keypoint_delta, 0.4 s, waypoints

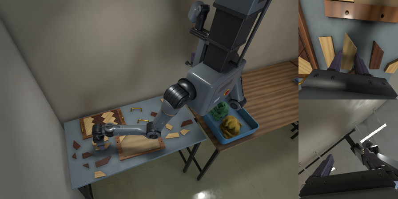R 370 748 1132, -21 -98 4, -69 12 -72, 94. L -296 1258 648, -1 100 0, 20 0 -98, 38. Camera 1305, 3 75 66, 100 -4 0

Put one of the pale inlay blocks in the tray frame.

R500500500 L515487507485500504520500497
